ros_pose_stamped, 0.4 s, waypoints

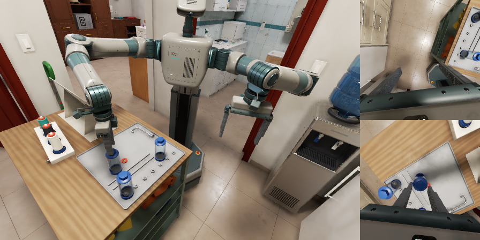R 687 -180 170, 0 -1 -100, -89 -45 0, 52. L 587 346 297, 0 0 -100, 0 -100 0, 128. Base. Camera 1125 201 727, -79 -15 -60, -24 97 8
right_pose: {position: {x: 0.6875, y: -0.1796, z: 0.1695}, orientation: {x: 0.851, y: -0.526, z: 0.001, w: 0.002}}
right_gripper: {position: 0.0521}
left_pose: {position: {x: 0.5867, y: 0.3465, z: 0.2974}, orientation: {x: 1.000, y: 0.000, z: -0.001, w: 0.000}}
left_gripper: {position: 0.1280}
base: {forward: 0.0000, left: 0.0000, turn_left: 0.000}

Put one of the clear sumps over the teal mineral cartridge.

right_pose: {position: {x: 0.6877, y: -0.1825, z: 0.1427}, orientation: {x: 0.848, y: -0.530, z: 0.001, w: 0.003}}
left_pose: {position: {x: 0.5868, y: 0.3464, z: 0.2973}, orientation: {x: 1.000, y: 0.000, z: -0.001, w: 0.000}}
